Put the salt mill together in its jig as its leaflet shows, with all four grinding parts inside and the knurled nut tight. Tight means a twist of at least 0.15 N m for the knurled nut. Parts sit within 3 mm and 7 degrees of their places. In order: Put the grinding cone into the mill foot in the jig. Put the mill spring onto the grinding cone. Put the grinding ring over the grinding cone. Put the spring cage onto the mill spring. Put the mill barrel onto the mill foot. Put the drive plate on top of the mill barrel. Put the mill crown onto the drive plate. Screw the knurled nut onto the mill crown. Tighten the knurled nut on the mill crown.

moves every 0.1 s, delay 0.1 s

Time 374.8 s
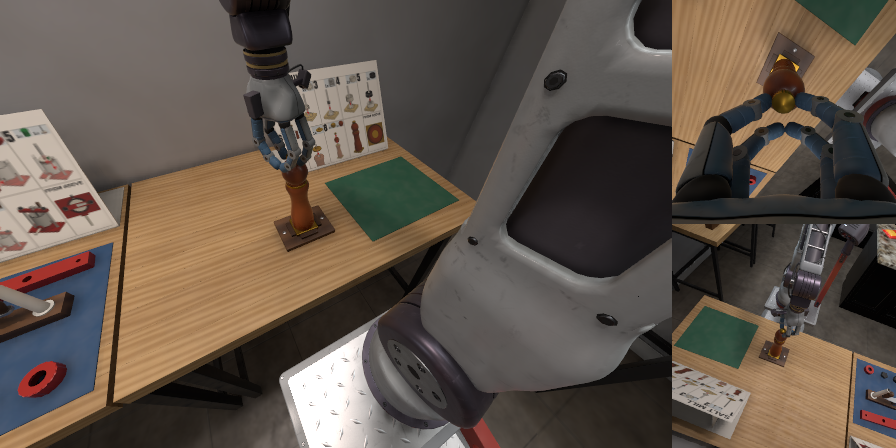C549 R476563347500600500586500450024t518480647i518520647m482509643r482493643e529466277

Rt500492500i500508500m500516503r500483503
Rt500496501i500504501m500513503r500486503
Rr500491502
Rt500501500m500504501
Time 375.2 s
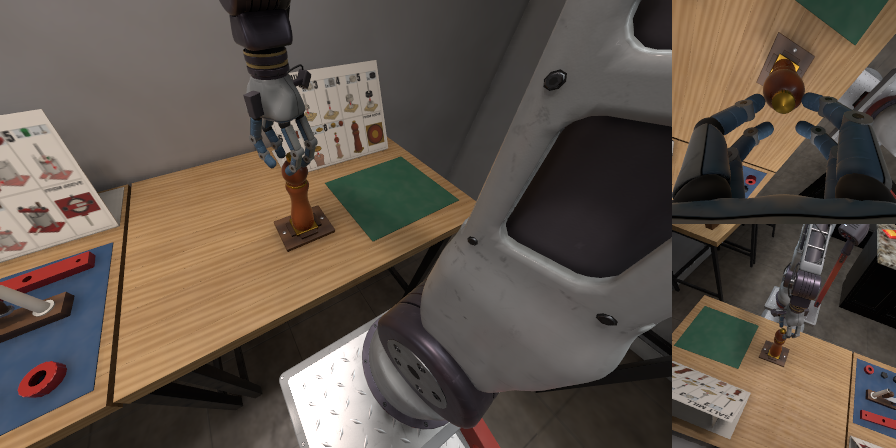C549 R476563347500600500586500450040t518472647i518528647m482523646r482477645e529466277

R500500500500497500500
R501500500500492500500
R502500499500486500500m500501500
R504500499500479500500
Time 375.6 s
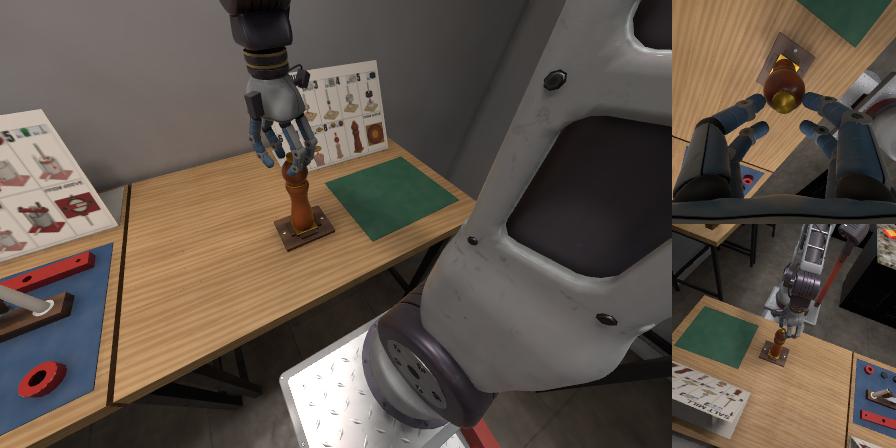C549 R476563347500600500589500454040t518472647i518528647m482527647r482473646e529466277

R505500498500472500500
R506500499500465500500
R506500499500461500500
R507500501500459500500
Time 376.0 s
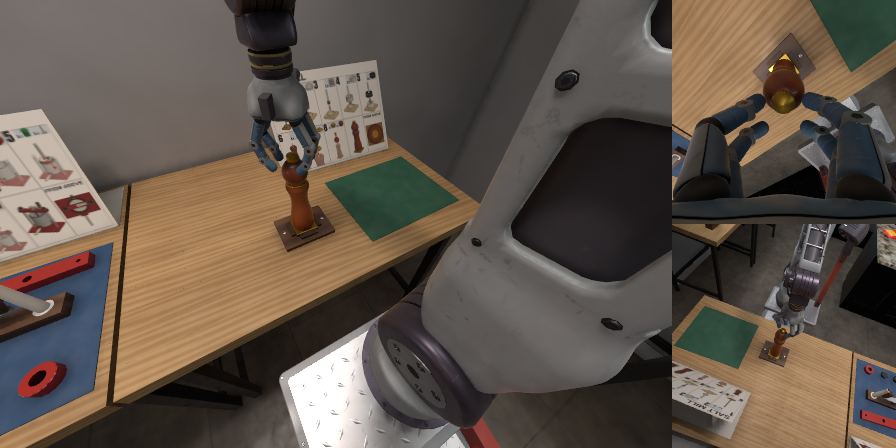C549 R478563346500600500599500489040t518472647i518528647m482528647r482473646e530466275

R506500501500459500500
R506500502500459500500
R505500503500460500500
R505500504500460500500
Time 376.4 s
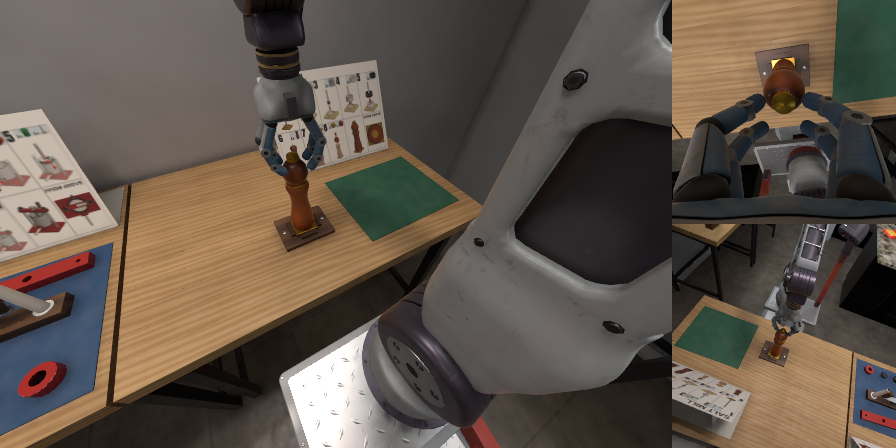C549 R481563347500600500586500551040t518472647i518528647m482528647r482473646e531466275

R505500505500459500500
R504499506500459500500
R503499506500459500500
R502500506500459500500
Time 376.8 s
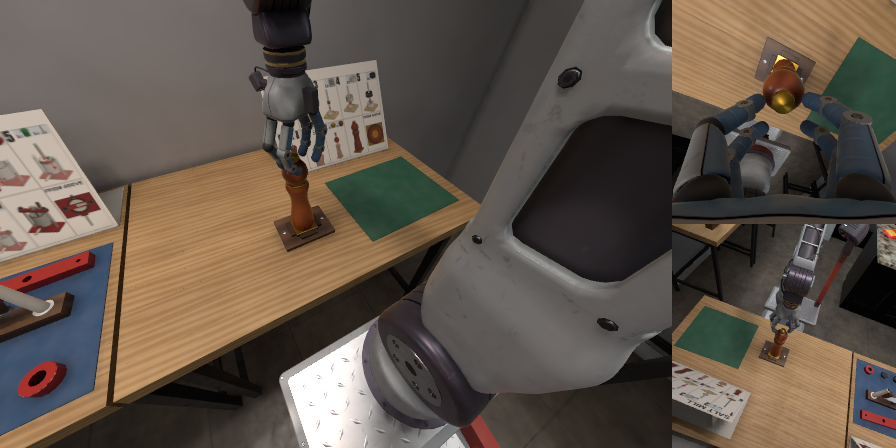C549 R482563348499600500552501586040t518472647i518528647m482528647r482473646e531466275

R502500506501459500500
R501500507501460500500
R499500506500460500500
R498500506500459499500
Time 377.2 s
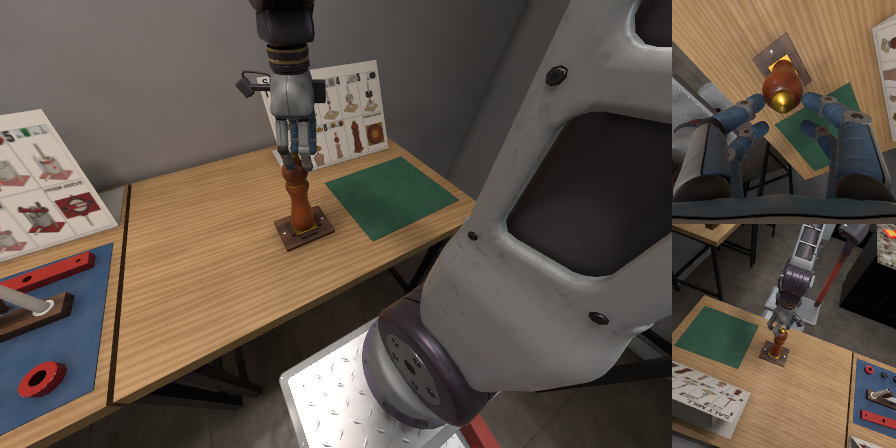C549 R483563351499600500490500600040t518472647i518528647m482528647r482473646e530466277

R498500506500459500500
R497500506500459500500
R496500506500459500500
R495500504500459500500
